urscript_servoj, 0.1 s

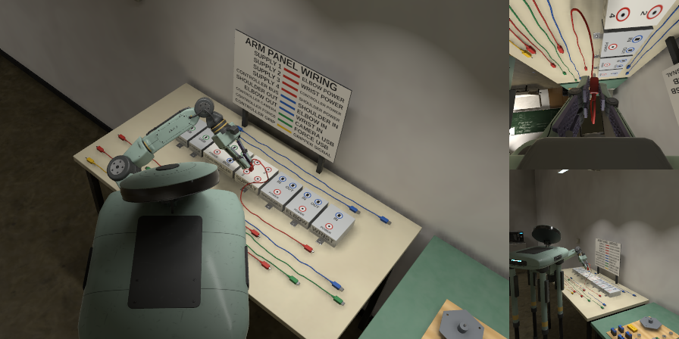R joints -39 89 61 106 -139 -87 -123, 555 -227 203, -48 -61 -63, 73 -67 10, 15. Torso joints 605. Base. Camera -716 -119 1586, 66 -7 -74, -5 -100 6
servoj([-0.6834, 1.5508, 1.0604, 1.8541, -2.4341, -1.5203, -2.1530])
rq_move(223)
set_torso([0.605])
set_base([0.000, 0.000, 0.0000])

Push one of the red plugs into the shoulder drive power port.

servoj([-0.5645, 1.5956, 1.1339, 1.8312, -2.4205, -1.4382, -2.2195])
rq_move(254)
set_torso([0.598])
set_base([0.000, 0.000, -0.0001])
